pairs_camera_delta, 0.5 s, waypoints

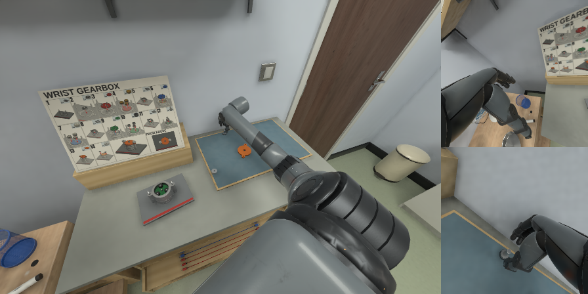R 22 -117 876, -2 67 75, -39 -69 61, 42, tips 17 14 124, 26 74 125, 6 73 125, -13 41 66. L -438 36 205, 0 71 71, 88 33 -34, 96, tips 17 13 122, 29 -106 123, 6 -107 125, -18 -107 121. Base. Head -38 45. Camera 602, 0 -71 -71

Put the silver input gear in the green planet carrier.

R: position x=+0 y=+19 z=+19 grip=-15 thumb thumb_x=+1 thumb_y=+11 thumb_z=-1 index index_x=-1 index_y=-6 index_z=-1 middle middle_x=+0 middle_y=-5 middle_z=-1 ring ring_x=+0 ring_y=+0 ring_z=+0 | L: position x=+0 y=+0 z=+0 rotation rx=+0.0 ry=+0.1 rz=+0.1 | base forward=+0 left=+0 turn_left=+0.0
